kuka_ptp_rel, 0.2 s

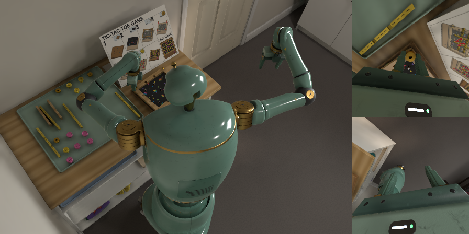R joints 82 88 -39 103 -153 158 -43, 405 -509 204, 0 0 -100, -17 -99 0, 75. L joints 85 37 -64 107 130 -137 -172, 512 170 62, 0 0 -100, 95 -32 0, 25. Torso joints 194. Base. Camera -499 257 1386, 50 -17 -85, -23 -97 5

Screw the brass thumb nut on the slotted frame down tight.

R: PTP_REL {A1 0.00, A2 0.06, A3 0.03, A4 0.05, A5 0.07, A6 -0.02, A7 0.03}
L: PTP_REL {A1 0.04, A2 -0.01, A3 -0.02, A4 0.03, A5 0.03, A6 -0.01, A7 -0.14}
L: GRIP(39.4)
